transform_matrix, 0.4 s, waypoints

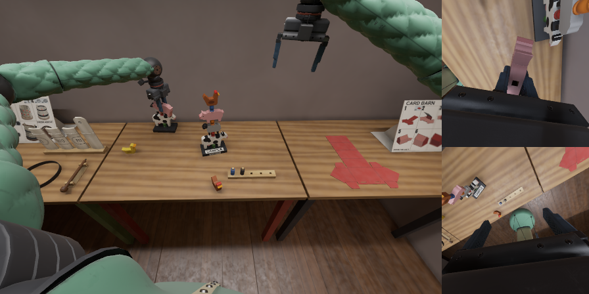R 762 -28 546, 0 0 -100, 0 -100 0, 110. L 808 559 252, -1 0 -100, 98 -19 -1, 24. Base. Camera 144 29 741, 68 21 -70, 30 -96 0
right matrix: 1.000 0.000 -0.003 0.762 0.000 -1.000 -0.003 -0.028 -0.003 0.003 -1.000 0.546; gripper: 0.110
left matrix: 0.191 0.982 -0.006 0.808 0.982 -0.191 -0.005 0.559 -0.006 -0.005 -1.000 0.252; gripper: 0.024
base: 0.000 0.000 0.000

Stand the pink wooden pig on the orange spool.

right matrix: 1.000 0.000 -0.002 0.762 0.000 -1.000 -0.002 -0.027 -0.002 0.002 -1.000 0.545
left matrix: -0.237 0.971 -0.001 0.883 0.971 0.237 0.001 0.648 0.001 0.000 -1.000 0.282; gripper: 0.000
